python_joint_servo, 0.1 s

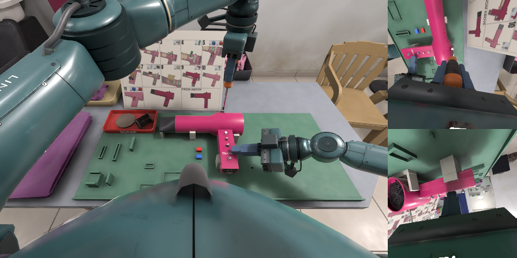R joints 44 74 -78 125 122 -20 -69, 354 -124 93, 24 86 -46, -96 27 0, 0. L joints 99 -16 -88 38 96 -96 -56, 528 -107 235, 0 0 -100, 94 -34 0, 29. Torso joints 407. Base. Head 0 52. Camera 105 0 509, 62 0 -78, 0 -100 0
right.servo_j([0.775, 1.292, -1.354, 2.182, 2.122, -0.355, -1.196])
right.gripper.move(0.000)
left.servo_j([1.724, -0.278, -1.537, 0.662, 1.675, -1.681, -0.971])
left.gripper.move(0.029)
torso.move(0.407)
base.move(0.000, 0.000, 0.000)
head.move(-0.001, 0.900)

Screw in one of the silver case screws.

right.servo_j([0.779, 1.289, -1.363, 2.178, 2.108, -0.358, -1.183])
left.servo_j([1.720, -0.276, -1.521, 0.666, 1.657, -1.684, -0.455])
left.gripper.move(0.000)
